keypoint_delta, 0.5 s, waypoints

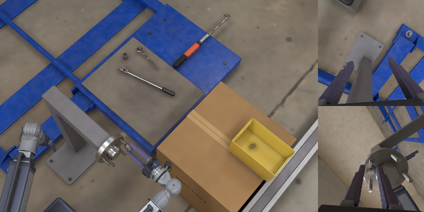R -99 1690 588, -74 0 68, -43 77 -47, 28. L -523 1928 673, 0 100 0, -99 0 11, 80. Camera 2318, 1 91 42, 100 -1 0

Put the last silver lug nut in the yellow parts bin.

R500500501509553510489448488 L500500500
